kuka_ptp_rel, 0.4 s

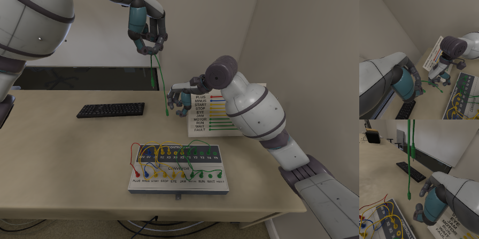R joints 73 28 -35 117 61 -86 32, 654 20 246, -20 31 -93, 83 56 0, 12, tips 24 35 134, 26 82 136, 9 54 93. L joints 108 39 -44 117 77 -99 33, 644 81 487, -1 0 -100, -82 58 0, 0, tips 24 -49 134, 28 -65 136, 9 -56 78. Torso joints 414. Base. Head 0 45. Camera 225 0 628, 71 0 -71, 0 -100 0

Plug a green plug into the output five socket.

R: PTP_REL {A1 0.02, A2 -0.02, A3 -0.02, A4 0.06, A5 -0.04, A6 -0.03, A7 0.06}
R: GRIP(12.7)
L: PTP_REL {A1 -0.01, A2 0.05, A3 0.05, A4 0.06, A5 0.04, A6 0.00, A7 0.02}
SET_base({forward -7.8, left 1.6, turn_left -0.01})
